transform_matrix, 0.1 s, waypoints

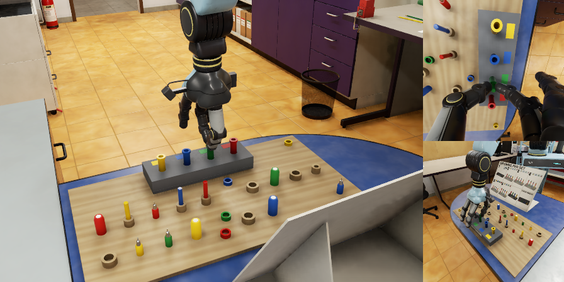R 686 -344 100, 5 -6 -100, 79 -61 7, 4, tips 0 -15 176, 30 95 176, 0 12 177, -30 95 176. Camera 254 378 566, 44 -75 -49, -87 -49 -3
matrix: 0.615 0.787 0.048 0.686 0.788 -0.613 -0.058 -0.344 -0.016 0.073 -0.997 0.100; gripper: 0.004; thumb: 0.000 -0.015 0.176; index: 0.030 0.095 0.176; middle: 0.000 0.012 0.177; ring: -0.030 0.095 0.176

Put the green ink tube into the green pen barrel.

matrix: 0.615 0.787 0.048 0.686 0.788 -0.613 -0.057 -0.344 -0.016 0.073 -0.997 0.100; gripper: 0.000; thumb: 0.000 -0.012 0.175; middle: 0.000 0.008 0.176
